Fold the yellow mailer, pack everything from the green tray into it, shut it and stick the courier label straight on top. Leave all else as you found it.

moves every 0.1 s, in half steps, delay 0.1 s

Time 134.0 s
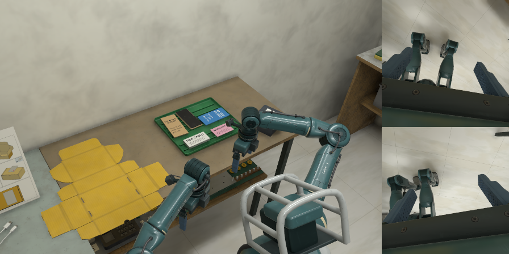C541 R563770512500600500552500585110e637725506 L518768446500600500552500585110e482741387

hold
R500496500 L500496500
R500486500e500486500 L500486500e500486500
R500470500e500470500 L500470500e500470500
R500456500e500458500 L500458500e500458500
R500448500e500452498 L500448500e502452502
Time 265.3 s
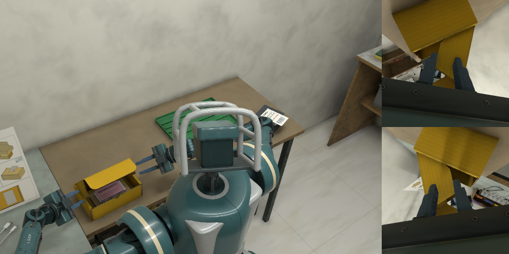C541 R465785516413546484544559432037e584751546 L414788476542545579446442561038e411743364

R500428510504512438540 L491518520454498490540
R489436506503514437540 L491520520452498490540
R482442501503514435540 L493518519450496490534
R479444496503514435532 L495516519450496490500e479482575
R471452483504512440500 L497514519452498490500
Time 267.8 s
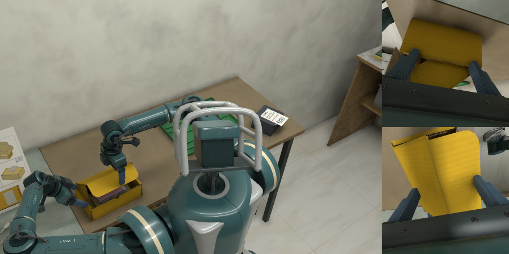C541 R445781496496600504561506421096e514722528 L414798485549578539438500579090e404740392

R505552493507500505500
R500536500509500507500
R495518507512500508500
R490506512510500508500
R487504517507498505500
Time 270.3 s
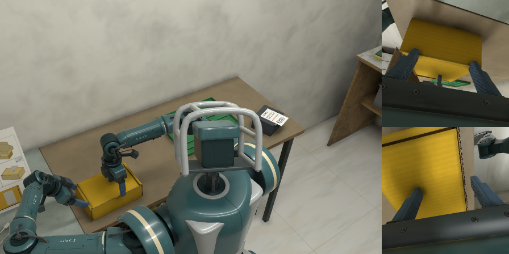C541 R446797496505600492561491421092e512734527 L414798485549578538439500579090e404741393

R500480502 L497502496
R507450503 L490484490
R521430515 L485466474
R534432522 L483460462
R525460518 L489476473
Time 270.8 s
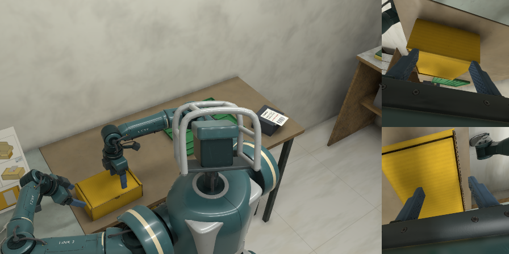C541 R449785499505600492561491421078e516727531 L411793480548579538438500579090e404738387

R510486508 L496492490
hold
hold
R530502544505496507460 L494490479493512517500
R562502587511494514460 L488480455485524533500
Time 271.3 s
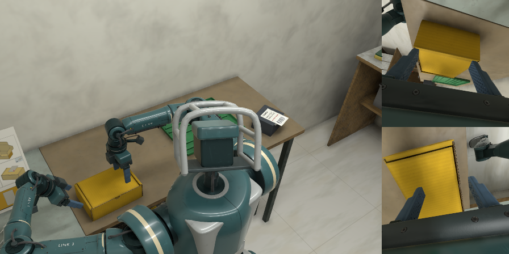C541 R453783503504600494562493422077e520726534 L410791477546582535441498581090e404737386

R580500610513494516460 L487472447481528540500
R582500608515492516462e619488556 L486472446479530540500e504462489
R579504602515492516500 L484472446481530540500
R577506602513492516500 L486468446481530542500
R577504602513494516500 L489468447481530542500
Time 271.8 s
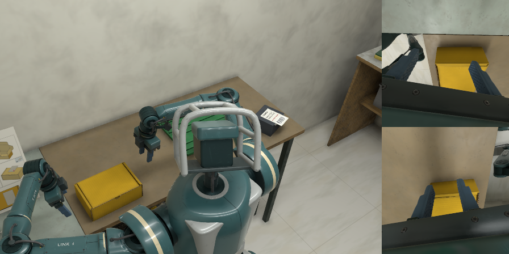C541 R474784531488599506567513427032e553725548 L406783462517598511466496594090e405728382

R579502604515494516500 L487472451480528538500
R580500596515492516500 L493484469488516522500
R583498591515492516500
R586498587513494516500e618508479 L500500498498500500500
R590500584513494516500
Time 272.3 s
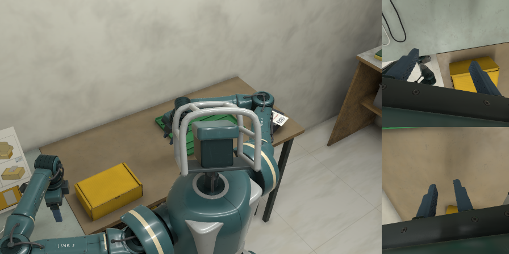C541 R496783557472594518568532434030e586728548 L405779456500600501479499598090e405726380

R596500575515492516500
R605500565515492516500
R605498557515494516500
R605500553515494516500
R608504546515492518500
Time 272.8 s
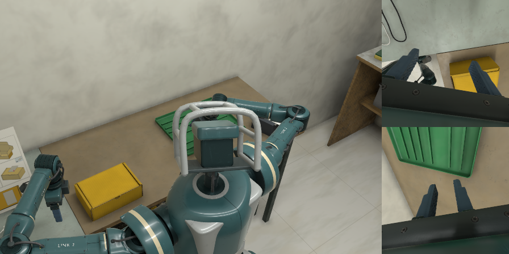C541 R523783574457586528566551444030e617733532 L405779456500600500479500598090e405726380

R612506539515492518500
R617506530515492516500e575510406
R620504524515492516500e566514403
R621504520513492518500e555518405
R625508519513492518500e541528412
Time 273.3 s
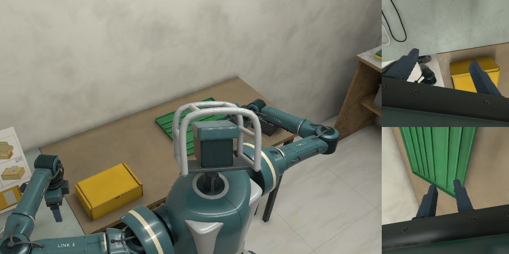C541 R555784582441573535559568457030e637736507 L405779456500600500479500598090e405726380

R625508519515492518500e529540422
R623508517517492515500e517548436
R621506518515492516500
R615504517515492516500
R573502512510494510500
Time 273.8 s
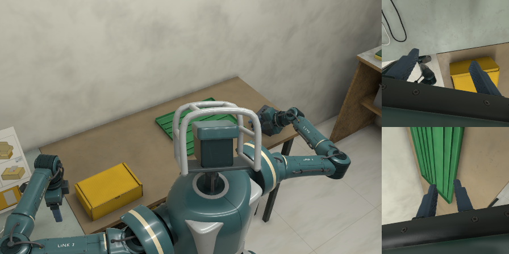C541 R588786587428558540550582471030e641748491 L405779456500600500479500598090e405726380

hold
L498502500
hold
R500500500
B500496499
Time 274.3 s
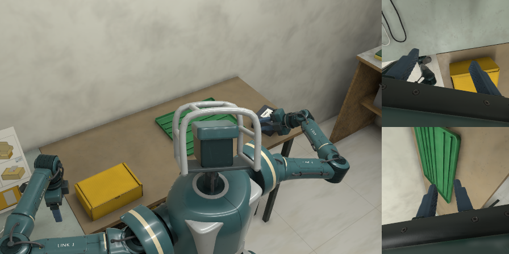C541 R591786587427556540549583473030e641750491 L404779456500600500479500598090e405726381

B500490496
B499483492
B499477490
B499472488
B499468486
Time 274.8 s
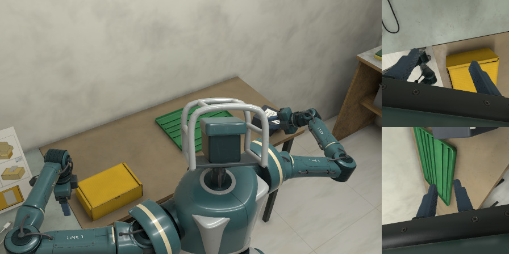C541 R603786591428556542548583471030e650749494 L413779465500600500482500598090e412726390

B498466485
B498466485
B498467485
B499470486
B499474488
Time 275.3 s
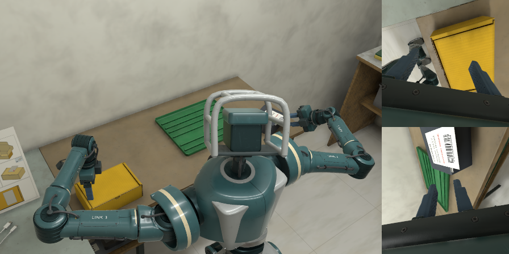C541 R626786598431556546546583469030e668749498 L430779483500600500487500599090e424726408

B499478490
B499484493
B500491496
hold
hold
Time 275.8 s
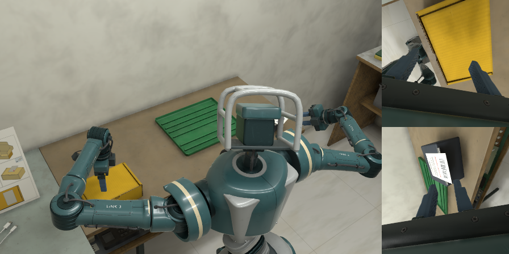C541 R636786601432556547546583468030e675749499 L437779490500600500490500599090e429726415

hold
hold
hold
R495520507
R490540514
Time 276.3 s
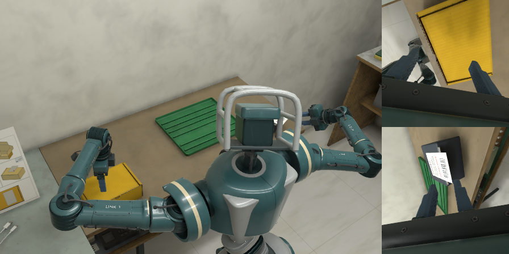C541 R635788601432556547546583468030e675750500 L436779489500600500490500599090e429726415

R487548520
R483542521
R472528525
R460514529
R458506530
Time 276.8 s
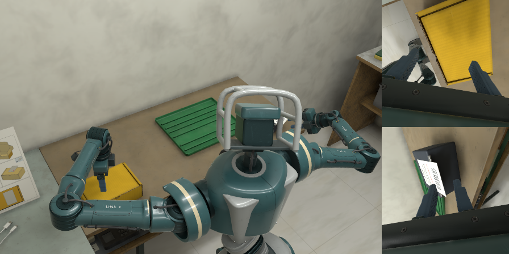C541 R629797607432556547546583468030e673751508 L436779490500600500490500599090e429726415

R464504527
R477504518
R487502508500502500480
R492496503
R494492501
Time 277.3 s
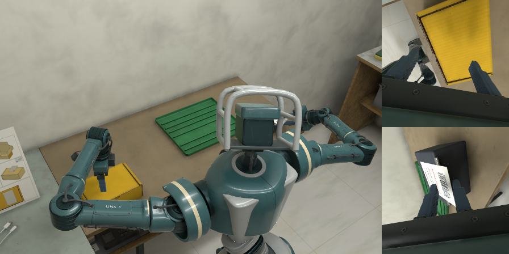C541 R623797612432556548545583467018e672749513 L436779490500600500490500599090e429726415

R496490503
R492492503
R494494503
hold
hold
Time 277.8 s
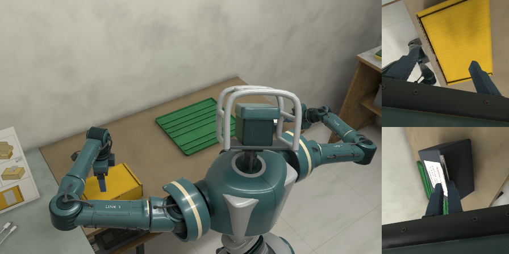C541 R622795612432556548545583467009e672748513 L436779490500600500490500599090e429726415

R500502500500500500491
hold
R500500500
hold
R502500498
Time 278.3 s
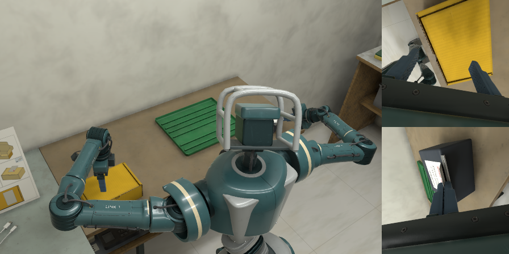C541 R622795612432556548545583468000e672748513 L436779490500600500490500599090e429726415

R505492495
R509482492
R514470489e505502483
R514456489e505502483
R517444483
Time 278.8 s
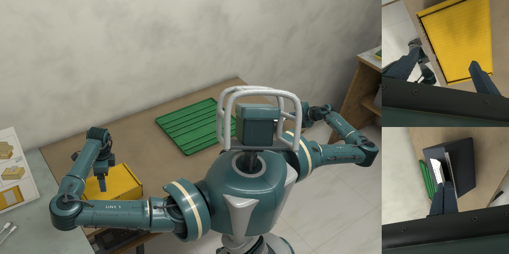C541 R625789610432556548545583467000e673748510 L436779490500600500490500599090e429726415

R516436473
R507434456
R497440448
R496464464
hold
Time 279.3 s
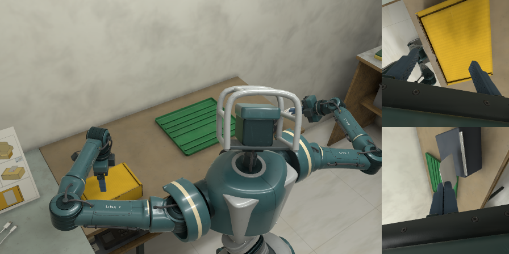C541 R626774600433556548546583467000e676746500 L436779489500600500490500599090e429726415

hold
hold
hold
B499504503
B498510509
